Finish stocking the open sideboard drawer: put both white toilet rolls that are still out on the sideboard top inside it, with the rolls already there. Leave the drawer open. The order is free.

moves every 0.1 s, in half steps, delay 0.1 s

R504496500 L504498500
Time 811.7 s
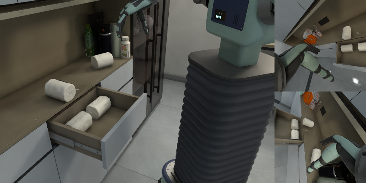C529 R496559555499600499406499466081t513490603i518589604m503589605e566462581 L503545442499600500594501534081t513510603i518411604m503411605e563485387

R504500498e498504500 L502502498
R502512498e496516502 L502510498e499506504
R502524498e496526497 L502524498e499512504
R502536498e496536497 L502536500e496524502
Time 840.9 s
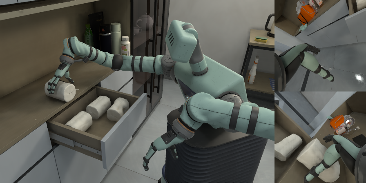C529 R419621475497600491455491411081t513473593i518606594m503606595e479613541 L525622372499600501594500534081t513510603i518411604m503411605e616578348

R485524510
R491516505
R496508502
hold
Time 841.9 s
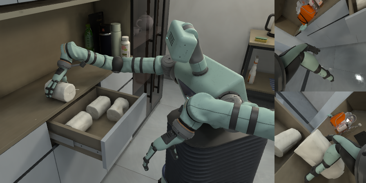C529 R416625476496600492455491411081t513477596i518599598m503600599e479615541 L525622372499600501594500534081t513510603i518411604m503411605e616578348

Ri500487506m500488505
Rt500504502i500489503m500488502
Rt500504503i500491502m500489501
Rt500506503i500494500m500495500
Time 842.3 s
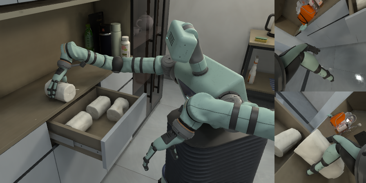C529 R416625476496600492455491411081t512486601i518584605m503585605e479615541 L525622372499600501594500534081t513510603i518411604m503411605e616578348

Rt500509503i500495500m500495500
Rt501512502i500496500m500496500
Rt501511501
Rt500507500
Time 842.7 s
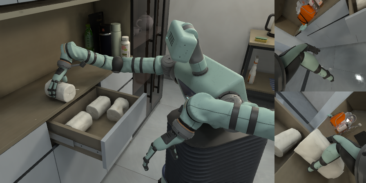C529 R416625476496600492455491411070t513496604i518579605m503579605e479615541 L525622372499600501594500534081t513510603i518411604m503411605e616578348

Rt500502500i500498500
Rt500507501i500494500m500496500
Ri500493500
R502494502t500508501
R504488501m500497500
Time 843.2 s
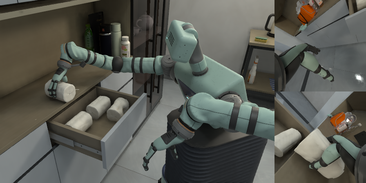C529 R416625476496600492455491411064t512500604i518575605m503577605e479615541 L525622372499600501594500534081t513510603i518411604m503411605e616578348

R506480501t500504501
R508470499t500503500
R510464497t500502500i500498500
R508466497500502502500
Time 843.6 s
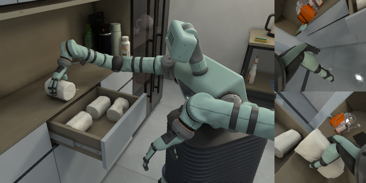C529 R417621476496600492455491411063t512500604i518575605m504576605e478612541 L525622372499600501594500534081t513510603i518411604m503411605e616578348

R506472499
R506480501
R504486501498500500500t500503501
Ri500499501
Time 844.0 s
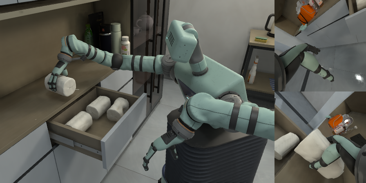C529 R418616476495600492454490412064t512499604i518575605m504576605e478610541 L525622372499600501594500534081t513510603i518411604m503411605e616578348

hold
Rt500503500
Rt500506500i500496500
Rt501508501i500495500m500497500
hold
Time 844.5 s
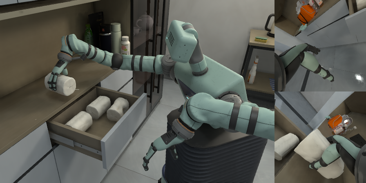C529 R418616475495599491454490412062t512500604i518574605m504576605e478610541 L525622372499600501594500534081t513510603i518411604m503411605e616578348

Rt500505501i500497500
Rt500503500i500498500m500498500
hold
R506496501500502500500t500502500i500499500m500499500
R516496496502508500500t500502500
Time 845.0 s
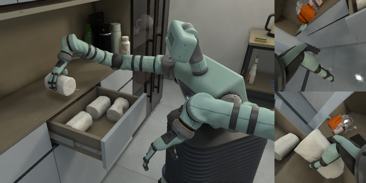C529 R418616475495599491454490412062t513500604i518574605m504575605e478610541 L525622372499600501594500534081t513510603i518411604m503411605e616578348

R529496488502514498500
R540494481502522498500i500499500
R545492476502528498500
R547492476502530498500t500503500
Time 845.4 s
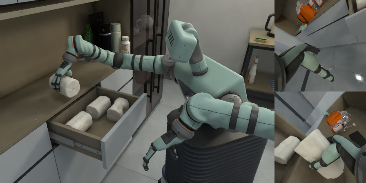C529 R426616471495600494440492421064t513499604i518575605m504576605e479610544 L525622372499600501594500534081t513510603i518411604m503411605e616578348

R548494478503530496500
R546494478503530496500
R543494475502528498500
R541496473501528496500
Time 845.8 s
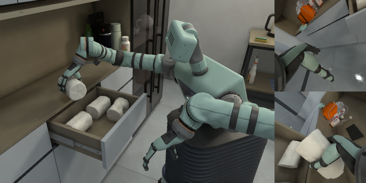C529 R437615465496600497421495439063t513500604i518575605m504576605e479606544 L525622372499600501594500534081t513510603i518411604m503411605e615578348

R539496473501530496500
R537496475501530496500
R536498479501530496500
R534496482501530496500
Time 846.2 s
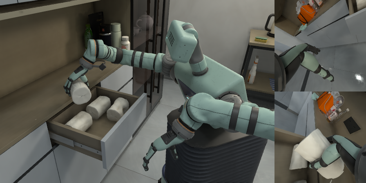C529 R444616460498600499410498456063t513500604i518575605m504576605e478600539 L525622372499600501594500534081t513510603i518411604m503411605e615578348

R530494482500530496500
R528496482500530498500
R526498483502530498500
R524500483501530496500e500482464
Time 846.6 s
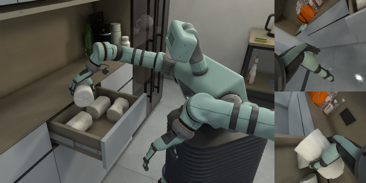C529 R450616456501600500402501478063t513500604i518575605m504576605e478593533 L525622372499600501594500534081t513510603i518411604m503411605e615578348

R522502485500530496500
R523506487500530496500
R525508487500530496500
R524508485500530496500
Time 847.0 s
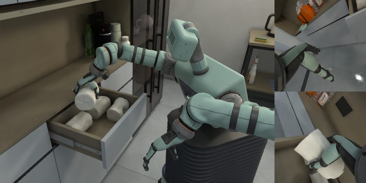C529 R454618452504600500400504502063t513500604i518575605m504576605e479588526 L526622372500600501594500534081t513510603i518411604m503411605e615577348

R523510487500530496500
R523512487500530496500
R523516487500530496500
R523526487500530496500
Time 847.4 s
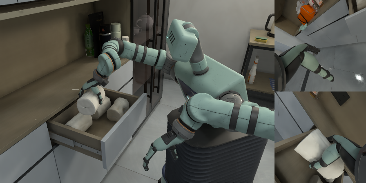C529 R459622449507600498403507525063t513500604i518575605m504576606e480582519 L526622372499600501594500534081t513510603i518411604m503411605e615577348

R522538485500528496500
R518556486500522496500e502506466
R513572488498516498500
R505572495
